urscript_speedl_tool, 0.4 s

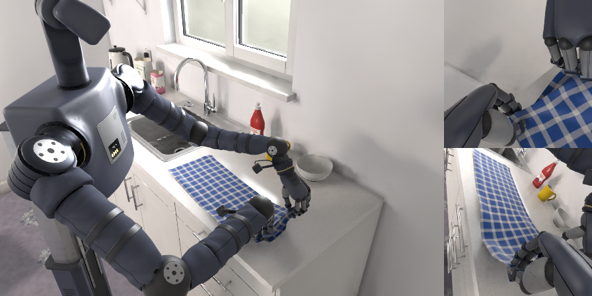R 83 789 770, 2 100 0, 12 0 99, 0, tips 16 42 122, 21 57 124, 4 58 124, -12 54 122, -27 56 109. L 212 789 873, 0 100 3, -59 -3 81, 2, tips 16 -41 122, 21 -58 124, 4 -58 124, -13 -54 121, -28 -57 109. Camera 1789, -1 52 85, 100 3 0

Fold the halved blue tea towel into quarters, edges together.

speedl(in_tool([-0.039, -0.018, -0.102, -0.01, 0.05, -0.16]), a=5) # right
rq_move(254) # right
set_thumb([0.000, 0.000, 0.000]) # right
set_index([0.000, 0.000, 0.000]) # right
set_middle([0.000, 0.000, 0.000]) # right
set_ring([0.000, 0.000, 0.000]) # right
set_little([0.000, 0.000, 0.000]) # right
speedl(in_tool([-0.019, -0.039, -0.103, 0.07, 0.04, -0.04]), a=5) # left
rq_move(255) # left
set_thumb([0.000, 0.000, 0.000]) # left
set_index([0.000, 0.000, 0.000]) # left
set_middle([0.000, 0.000, 0.000]) # left
set_ring([0.000, 0.000, 0.000]) # left
set_little([0.000, 0.000, 0.000]) # left
